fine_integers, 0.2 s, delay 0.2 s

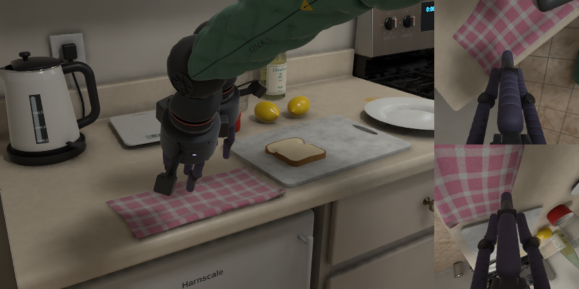R 700 -232 86, 15 -39 -91, 98 -8 20, 32. L 705 -76 102, 29 -42 -86, -87 -49 -5, 24. Camera 446 543 443, 28 -88 -39, -95 -30 -2
69955,-23234,8574,20454,18057,-2143,3189,70453,-7619,10162,24409,-14480,6973,2402

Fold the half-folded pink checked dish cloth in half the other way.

73019,-23287,8389,18473,21222,-1144,3173,67990,-9067,10869,26746,-10129,5628,3137
